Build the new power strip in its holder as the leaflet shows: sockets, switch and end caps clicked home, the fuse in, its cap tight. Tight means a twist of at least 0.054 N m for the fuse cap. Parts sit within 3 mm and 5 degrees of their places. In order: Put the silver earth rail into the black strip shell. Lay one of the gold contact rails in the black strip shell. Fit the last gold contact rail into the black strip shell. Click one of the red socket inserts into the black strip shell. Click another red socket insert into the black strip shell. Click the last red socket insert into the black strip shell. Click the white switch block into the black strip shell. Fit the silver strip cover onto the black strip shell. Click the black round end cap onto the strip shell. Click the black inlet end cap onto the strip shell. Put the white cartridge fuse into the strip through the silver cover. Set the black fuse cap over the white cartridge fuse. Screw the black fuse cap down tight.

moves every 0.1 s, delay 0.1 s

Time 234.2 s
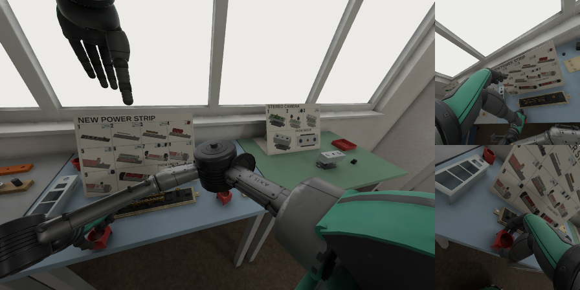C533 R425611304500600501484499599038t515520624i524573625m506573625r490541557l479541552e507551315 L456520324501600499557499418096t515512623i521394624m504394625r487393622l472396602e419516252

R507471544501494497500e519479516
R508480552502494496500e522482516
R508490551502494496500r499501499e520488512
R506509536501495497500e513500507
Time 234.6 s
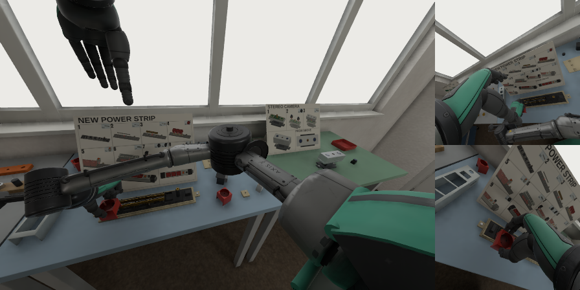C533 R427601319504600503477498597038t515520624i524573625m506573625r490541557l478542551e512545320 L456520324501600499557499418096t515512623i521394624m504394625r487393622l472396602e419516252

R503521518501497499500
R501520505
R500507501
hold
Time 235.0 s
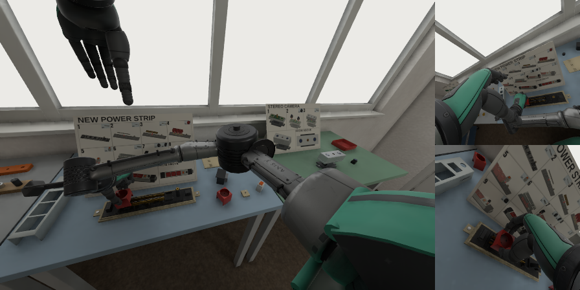C534 R429606329507600504472498596038t515520624i524573625m506573625r490542556l478542551e516546321 L456520324501600499557499418096t515512623i521394624m504394625r487393622l472396602e419516251

hold
hold
R501501500
R502502500
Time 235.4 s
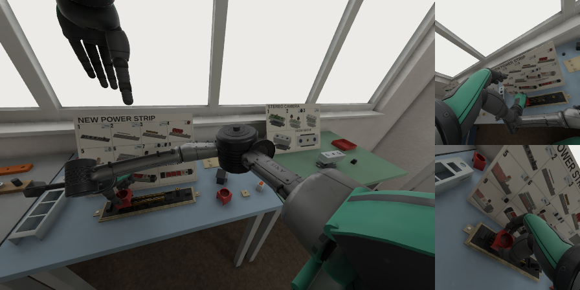C533 R429606329506600504472498596038t515520624i524573625m506573625r490542556l478542551e516547321 L456520324501600499557499418096t515512623i521394624m504394625r487393622l472396602e419516252

R503504500501499500500
R503504500
R502504499
R500503499
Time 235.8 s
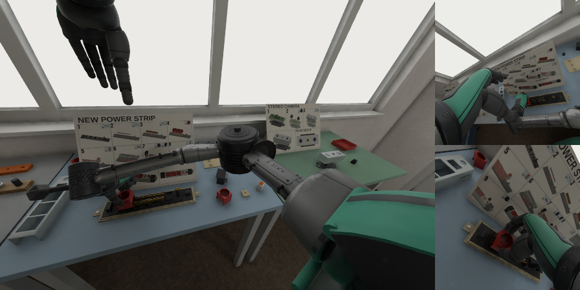C533 R430608329506600505471497596038t515520624i524573625m506573625r490542556l478542551e517547322 L456520324501600499557499418096t515512623i521394624m504394625r487393622l472396602e419516252

R499502498501500501500
R499501498502500503500
R502501497504500507500
R505501498504500509500
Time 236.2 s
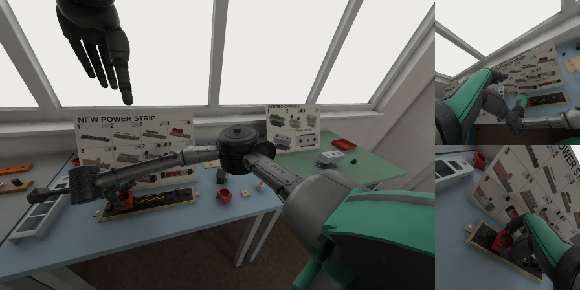C533 R430609329504600507471494596038t515520624i524573625m506573625r490542556l478542551e517548322 L456520324501600499557499418096t515512623i521394624m504394625r487393622l472396602e419516252

R504501500503500507500
R501501503500500502500
R499502504495500499500
R499502503493500498500
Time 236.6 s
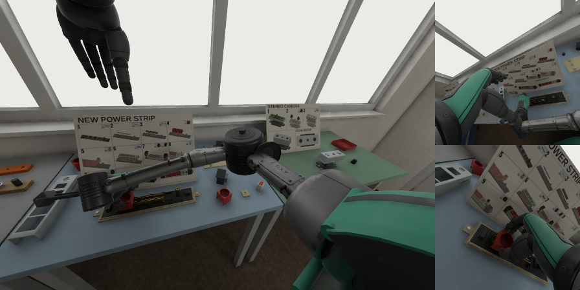C533 R430609329496599510472490595038t515520624i524573625m506573625r490542556l478542551e521549323 L456520324501600499557499418096t515512623i521394624m504394625r487393622l472396602e419516252

R500502502495500499500
R500501501497500499500
R500501500
hold
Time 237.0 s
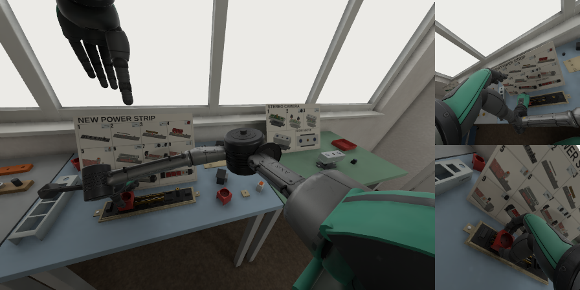C533 R430610330498600503472497596038t515520624i524573625m506573625r490542556l478542551e521549323 L456520324501600499557499418096t515512623i521394624m504394625r487393622l472396602e419516252

hold
R501503499
R501506500
R500508500
R500511499
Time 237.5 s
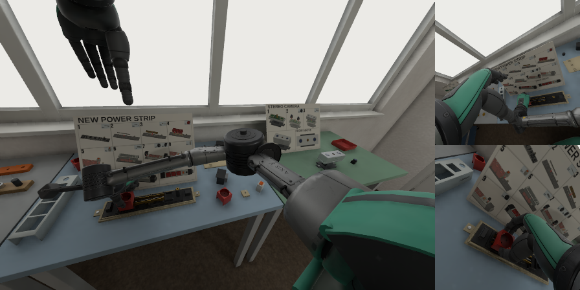C533 R430610330498600503472497596038t514520624i524573625m506573625r490542556l478542551e521550323 L456520324501600499557499418096t515512623i521394624m504394625r487393622l472396602e419516252

R501513499t503521495m500489497r500501500e499502499
R501514500
R501513499
hold
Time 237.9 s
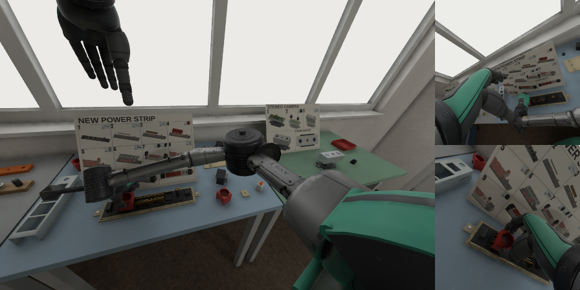C533 R430612330498600503472496596038t514520624i523573625m506573625r490543556l478542551e520550323 L456520324500600499557499418096t515512623i521394624m504394625r487393622l472396602e418516252

hold
R501506499t501516497i499492499m500492498
R501501499t500506499i500497499m500497499
R500498499t500499500i500501500m500501500
R500495499t500498500i500501500
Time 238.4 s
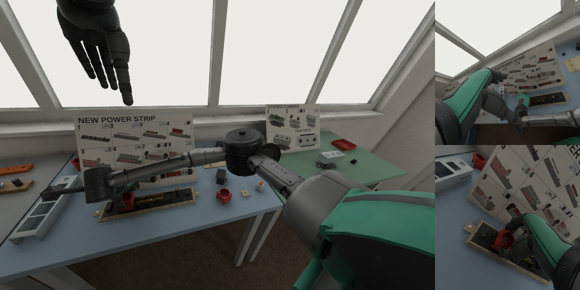C533 R430612330498600503472497596039t515520624i524574625m506574625r490543556l478542551e521550323 L456520324501600499557499418096t515512623i521394624m504394625r487393622l472396602e419516252

R500494499t500498500i500501500m500501500
R500493500t500498500i500502500m500502500
R500486499501498499500t500495500i500506500m500505500r500499501l500499501
R498478498501495498500t500494500i500506500m500506500r500500503
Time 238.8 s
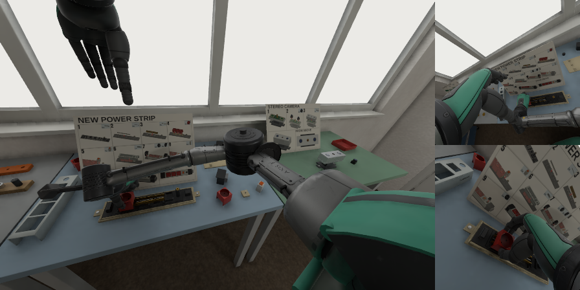C533 R430610330498600503472497596043t514517624i524576625m506576625r490543556l478542551e521549323 L456520324501600499557499418096t515512623i521394624m504394625r487393622l472396602e419516252

R494477494501490496500r500499504l500499504
R490481489502487494500r500497505l501499503
R487486485503485493500r500498506l501499506e486487496
R485490483503485493500t501500500e484488494
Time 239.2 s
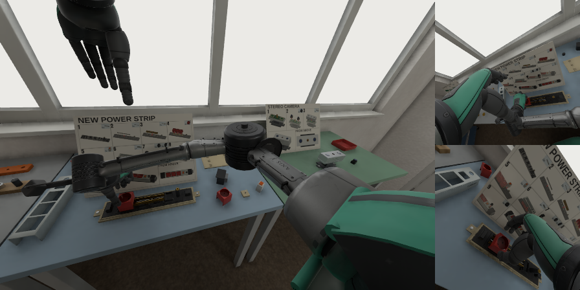C533 R428602327503600505460497592055t514512624i524581625m506581625r490541561l478540554e519545323 L456520324501600499557499418096t515512623i521394624m504394625r487393622l472396602e419516252

R484494483503485493500r500501503l500499504
R485496483503486494500r500500502l500500502
R491499489502491496500
hold
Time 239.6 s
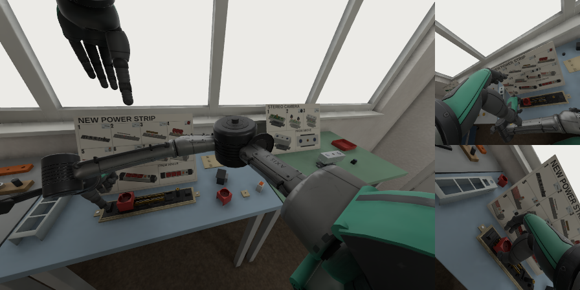C533 R422599320512599511440498580055t515512624i524581625m506582625r490540566l478539559e512541320 L456520324501600499557499418096t515512623i521394624m504394625r487393622l472396602e419516252

R500500500
hold
hold
B501501500
B505505500
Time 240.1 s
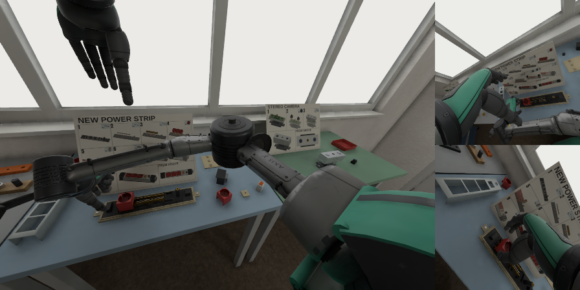C533 R421599320512599511440498580055t515512624i524581625m506582625r490540566l478539560e512541320 L456520324501600499557499418096t515512623i521394624m504394625r487393622l472396602e419516252

B512512500
B518519500
B524524500
B528529500
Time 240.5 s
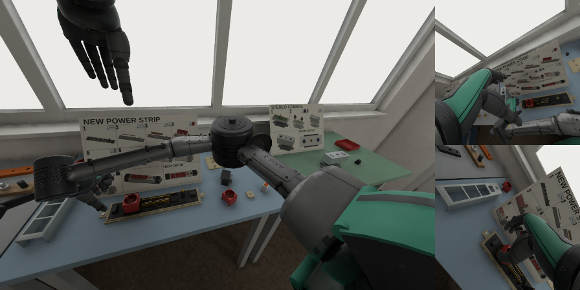C533 R421599320512599511440498580055t515512624i524581625m506582625r490540566l478539560e513541320 L456520324500600499557499418096t515512623i521394624m504394625r487393622l472396602e420516251

B533534500
B535537500
B538539501
B539540501
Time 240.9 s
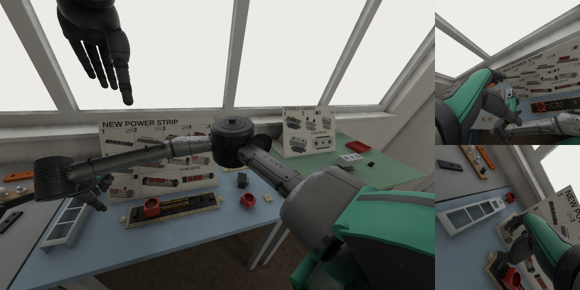C533 R421599320512599511440498580055t515512624i524581625m506582625r490540566l478539560e514541320 L456520324500600499557499418096t515512623i521394624m504394625r487393622l472396602e421516251

B539540501
B538539500
B536537500
B532533500
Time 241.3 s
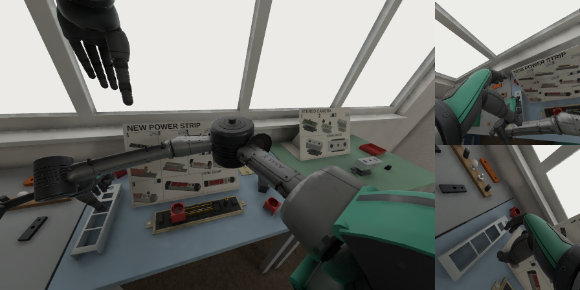C533 R421599320513599511440498580055t515512624i524581625m506582625r490540566l478539560e515541319 L456520324501600499557499418096t515512623i521394624m504394625r487393622l472396602e422516251

B527528501
B523523500
B517518500
B511511500
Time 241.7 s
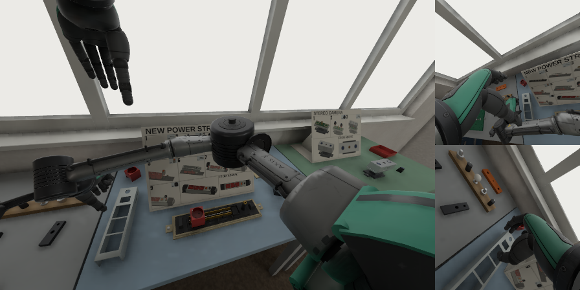C533 R422599320513599511440499580055t515512624i524581625m506582625r490540566l478539560e514541320 L456520324501600499557499418096t515512623i521394624m504394625r487393622l472396602e421516251

hold
hold
hold
hold
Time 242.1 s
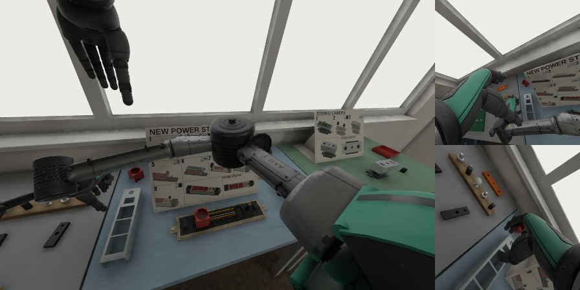C533 R421599320512599511440498580055t515512624i524581625m506582625r490540566l478539560e512541320 L456520324501600499557499418096t515512623i521394624m504394625r487393622l472396602e418516252

hold
hold
hold
hold
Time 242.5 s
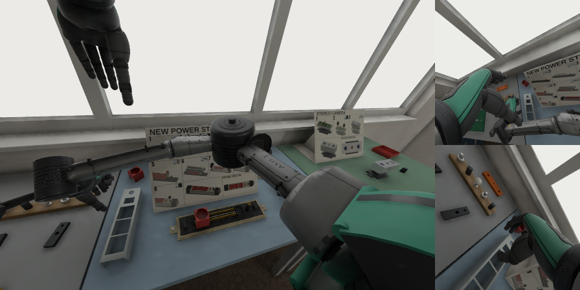C533 R421599320513599511440498580055t515512624i524581625m506582625r490540566l478539560e512541320 L456520324501600499557499418096t515512623i521394624m504394625r487393622l472396602e419516252

R500496515501496499500
R499495532502493497500
R499498546503490496500
R499503550504489496500
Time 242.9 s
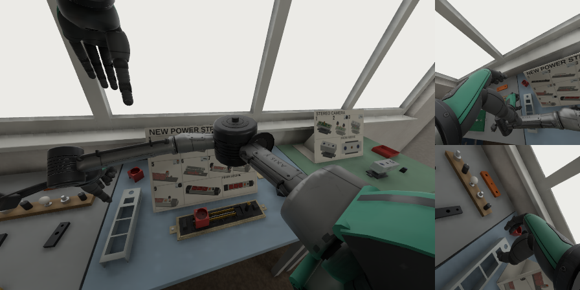C533 R421598330515598515433499574055t515512624i524581625m506582625r490540566l478539560e514541321 L456520324501600499557499418096t515512623i521394624m504394625r487393622l472396602e419516252

R499506553504488496500e507500503
R499508552504488496500e504501502
R499510551505489497500e501503501
R499514549505489498500e499507500
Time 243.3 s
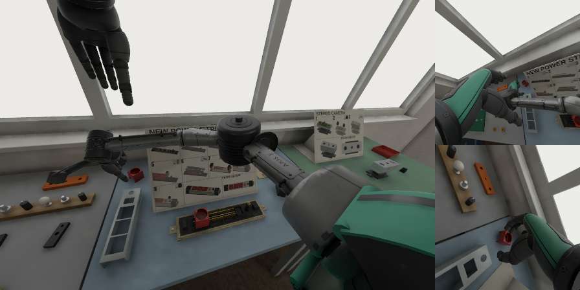C533 R421600349518596521423500564055t515512624i524581625m506582625r490540566l478539560e516541322 L456520324501600499557499418096t515512623i521394624m504394625r487393622l472396602e419516252

R499515541504490498500
R499515530503492498500
R500510515
R500503506502498500500
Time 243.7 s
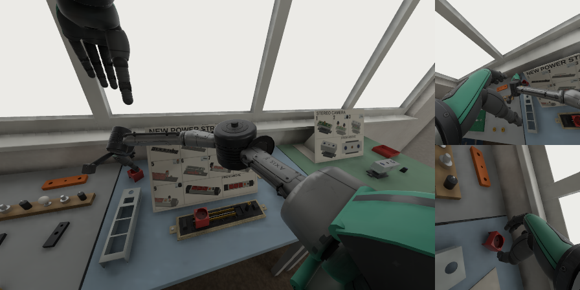C534 R421606365518594528416501554055t515512624i524581625m506582625r490540566l478539560e514544321 L456519324501600499557499418096t515512623i521394624m504394625r487393622l472396602e419516251

hold
R500500499
hold
R501506499500501501500
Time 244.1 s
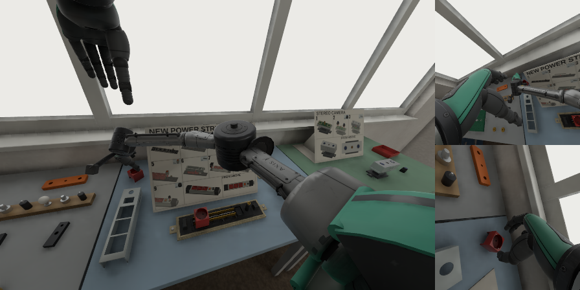C533 R421606365518594529415500553055t515512624i524581625m506582625r490540566l478539560e515544321 L456519324501600499557499418096t515512623i521394624m504394625r487393622l472396602e419516252

R502515498500502501500
R503521497
R502519498
R501513499
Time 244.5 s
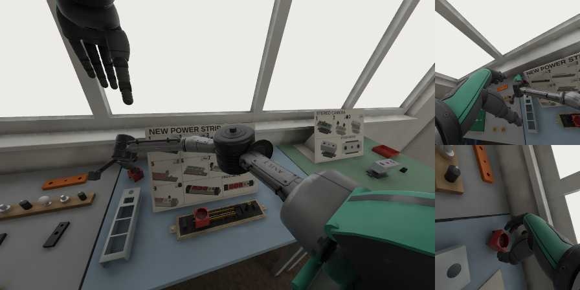C533 R421612364518594529416499555055t515512624i524581625m506582625r490540566l478539560e515547321 L456520324501600499557499418096t515512623i521394624m504394625r487393622l472396602e419516252

hold
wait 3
Rt500503500i500497500m500498500
Rt500505500i500495500m500495500
Rt500505500i500495500
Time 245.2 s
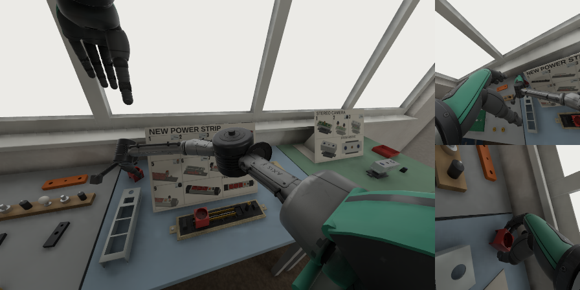C533 R422615364518594529416499555054t515512624i524581625m506581625r490540566l478539560e514549320 L456519324501600499557499418096t515512623i521394624m504394625r487393622l472396602e419516252

Rt500504500i500495500m500496500
Rt500504500i500495500m500496500
Ri500495500m500496500
Rt500499500i500499500m500496500
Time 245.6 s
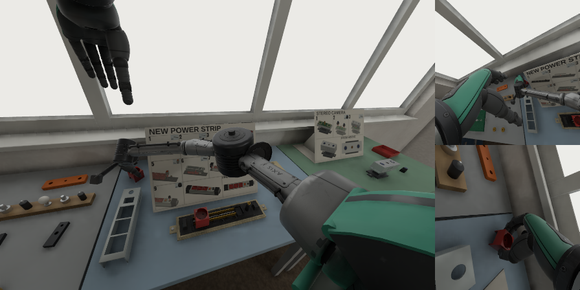C533 R422615364518594529416499555042t515518624i524574625m506575625r490540566l478539560e514549320 L456519324501600499557499418096t515512623i521394624m504394625r487393622l472396602e419516252

Rt500501500i500499500m500501500
R500500500t500509499i499496499m500498499r500500499l501500499
Rt501518497i499492498m500494498r500500497l501500497
Rt502522495i499489497m500490497
Ri499489498r500500497l501500497
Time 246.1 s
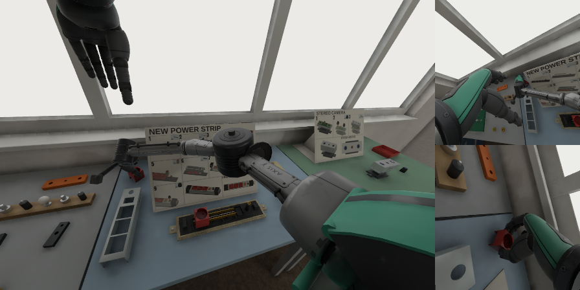C533 R422615364518594529416499555039t515519624i523573625m506574625r490540565l479539558e514549320 L456519324501600499557499418096t515512623i521394624m504394625r487393622l472396602e419516252

Ri499488498m500489497r500500497
Rr500500497l500500498
Rr500500497l500500498
hold
R501491497500501500500t502521495m499490497r500501497l500501498
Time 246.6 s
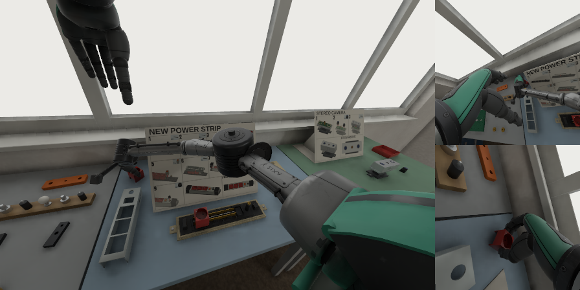C533 R421615364518594529416499555038t515520624i524572625m507573625r490540560l479540554e514549320 L456519324501600499557499418096t515512623i521394624m504394625r487393622l472396602e419516252

R504476491499503500500
R508464481499504501500e513479509
R513463469499505501500r500501499l500501498
R516467460499505500500
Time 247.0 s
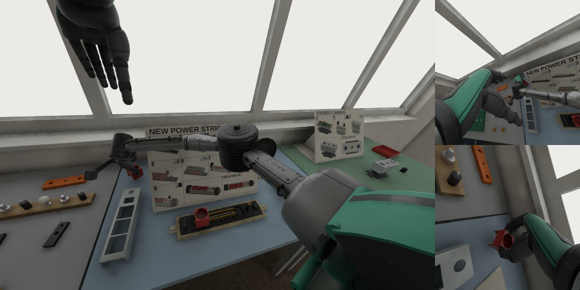C534 R423607361518594528418499557038t515520624i524572625m506573625r490541558l479541552e518545322 L456520324501600499557499418096t515512623i521394624m504394625r487393622l472396602e419516251

R518472455499506500500
R518475453499506500500r499501499e512485505
R519478452499506500500e508486503
R519481451499506500500e504488501
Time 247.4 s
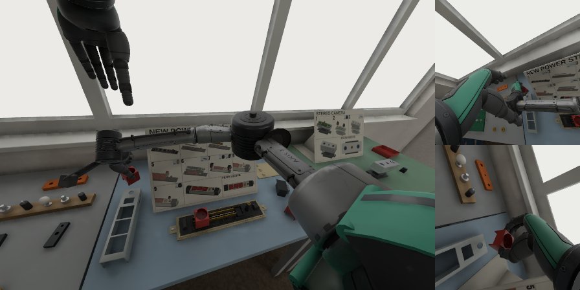C533 R429595344518595526423497563038t515520624i524572625m506573625r490542557l478541551e524538325 L456520324501600499557499418096t515512623i521394624m504394625r487393622l472396602e419516252

R520484450498506500500e501491500
R518489453498506500500
R516495460499505499500
R510498473
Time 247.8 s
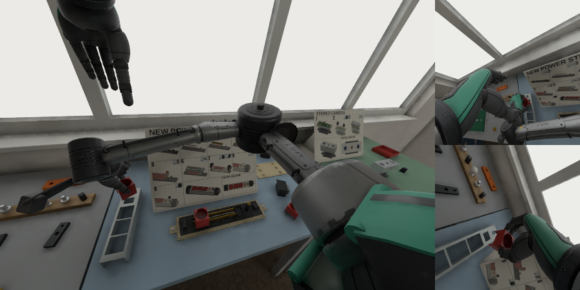C533 R438589322518596523428497570038t515520624i524572625m506573625r490542556l478541551e525534326 L456520324501600499557499418096t515512623i521394624m504394625r487393622l472396602e419516252

R505500487499502499500
hold
hold
hold
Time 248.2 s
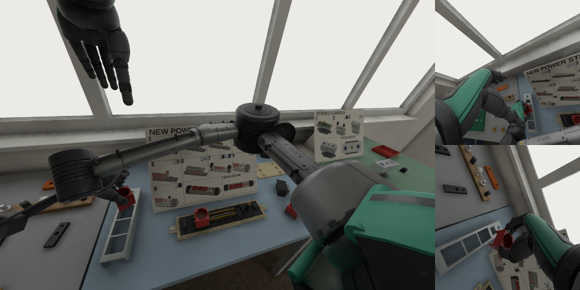C533 R440589317520596522430498571038t515520624i524572625m506573625r490542556l478541551e525535326 L456520324501600499557499418096t515512623i521394624m504394625r487393622l472396602e419516252

hold
R500500499
hold
R500500499
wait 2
B498499498
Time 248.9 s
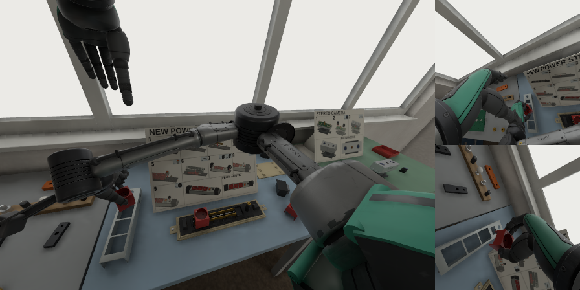C533 R439589317520596522430498571038t515520624i524572625m506573625r490542556l478541551e524535325 L456520324501600499557499418096t515512623i521394624m504394625r487393622l472396602e419516252

B493494494
B485488487
B477482479
B469476472
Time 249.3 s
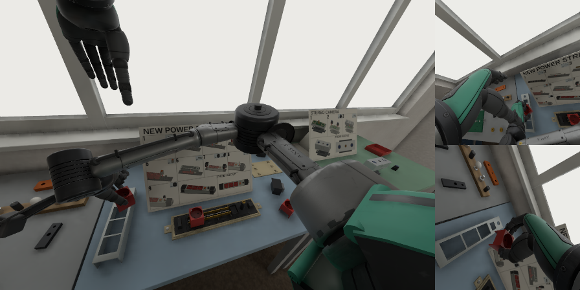C534 R440589317521595522430499571038t515520624i524572625m506573625r490542556l478541551e524535326 L456520324501600499557498418096t515512623i521394624m504394625r487393622l472396602e418516251

B463471468
B458468464
B455467460
R500499499 B453465459
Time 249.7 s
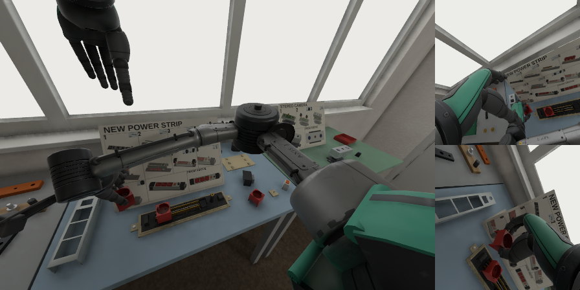C533 R440589317520596522430498571038t515520624i524572625m506573625r490542556l478541551e520535326 L456520324501600499557499418096t515512623i521394624m504394625r487393622l472396602e416516251

B454465460
B456467462
B460470464
B465474469
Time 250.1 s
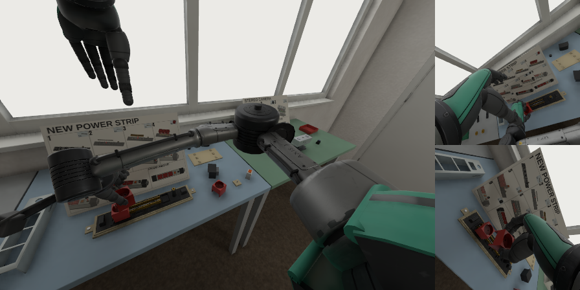C533 R439589317520596522430498571038t515520624i524572625m506573625r490542556l478541551e520535326 L456520324500600499557499418096t515512623i521394624m504394625r487393622l472396602e415516251

B472478475
B480484482
B489490490
hold
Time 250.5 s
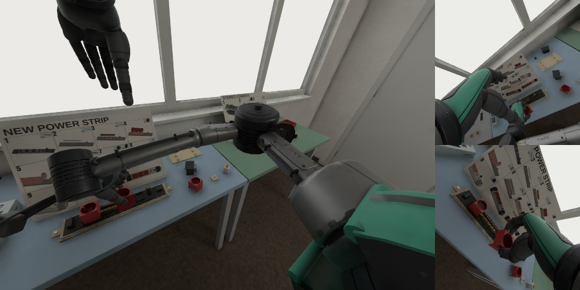C533 R439589317519596522430498571038t515520624i524572625m506573625r490542556l478541551e522535326 L456520324500600499557499418096t515512623i521394624m504394625r487393622l472396602e417516252

hold
hold
hold
Rt501521495m500491498r500501499
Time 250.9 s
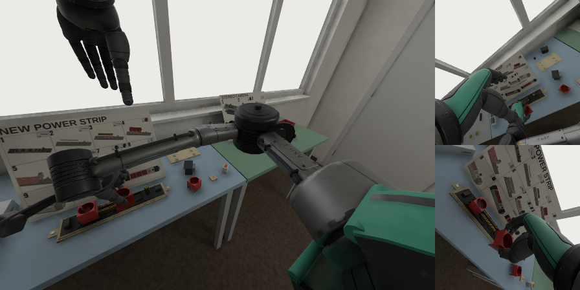C533 R440589317520596522430499571038t515520624i524572625m506573625r490542556l478541551e525535325 L456520324501600499557499418096t515512623i521394624m504394625r487393622l472396602e419516251

hold
hold
hold
hold
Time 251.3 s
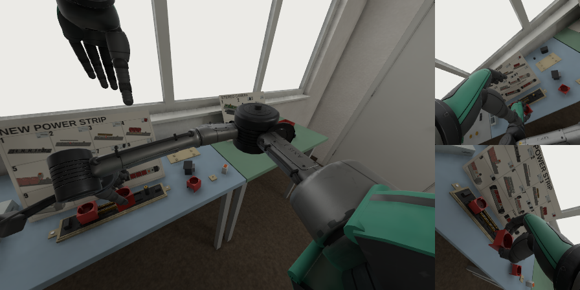C533 R439589317520596522430498571038t515520624i524572625m506573625r490543556l478541551e524535325 L456520324501600499557499418096t515512623i521394624m504394625r487393622l472396602e419516252

hold
R486497505500504501500
R470497511499507501500
R458504514499510501500
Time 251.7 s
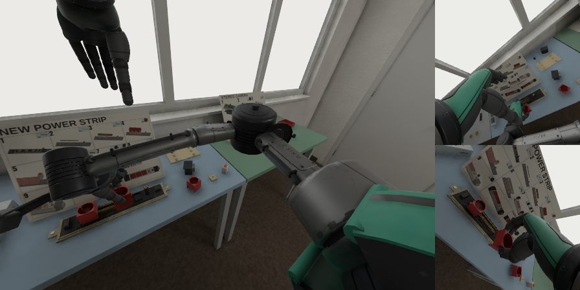C533 R436588318520596521433498574038t515520624i524572625m506573625r490543556l478541551e523535325 L456520324500600499557499418096t515512623i521394624m504394625r487393622l472396602e418516252

R456515515499511502500
R461527513499511503500
R472536510500510503500e472518481
R485537506500506502500e483516487
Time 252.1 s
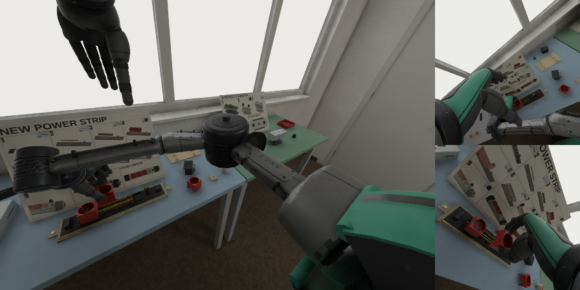C533 R420596323521597515444499583038t515520624i524572625m506573625r490543556l478541551e508539318 L456520324501600499557499418096t515512623i521394624m504394625r487393622l472396602e419516252

R495532502
R500520500
hold
R500500500
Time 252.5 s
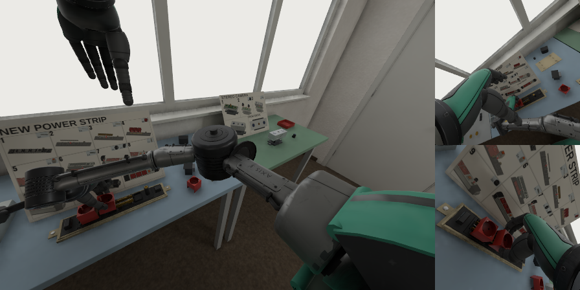C533 R418607324521597515447499585038t515520624i524572625m506573625r490543556l478541551e504545314 L456520324501600499557499418096t515512623i521394624m504394625r487393622l472396602e419516252

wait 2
R499500500
R497502500501501501500
R496503499502501501500t503521495m499490497
R497504499
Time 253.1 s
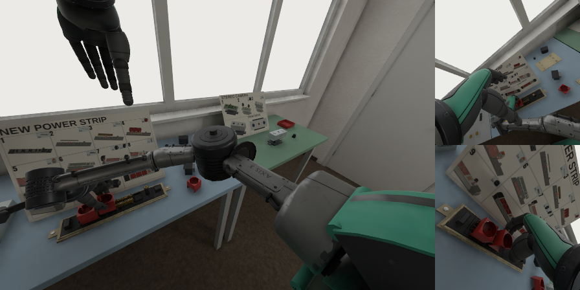C533 R417607324520597515447498585038t515520624i524572625m506573625r490543556l478541551e503545314 L456520324501600499557499418096t515512623i521394624m504394625r487393622l472396602e419516252

R499504500
R501504500501500500500
R503502500
R502501498504500499500
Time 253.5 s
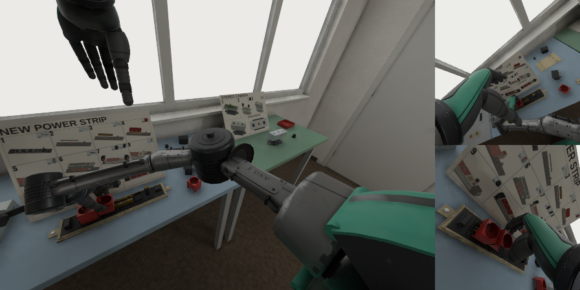C533 R416609324520597517448496585038t516520624i524572625m506573625r490543556l478541551e502546313 L456520324501600499557499418096t515512623i521394624m504394625r487393622l472396602e419516252

R500501496509500498500
R498501495510500498500
R498501498507501499500
R497501501501500498500
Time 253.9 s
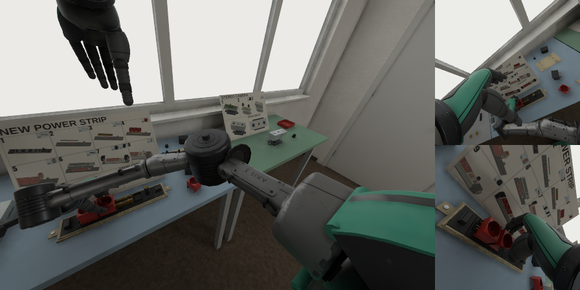C533 R417610324522594527448488585038t516520624i524572625m506573625r490543556l478541551e500547310 L456520324501600499557499418096t515512623i521394624m504394625r487393622l472396602e419516252

R497502503496500496500e497507496
R498502502494500496500
R499502501495500497500e500511498
R499501500
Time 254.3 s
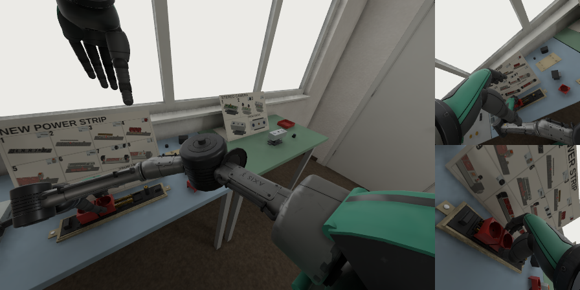C533 R416611324526594522448495585038t516520624i524572625m506573625r490543556l478541551e499549309 L456520324501600499557499418096t515512623i521394624m504394625r487393622l472396602e419516252

hold
hold
R500503500t501521495
R500505500e501509498
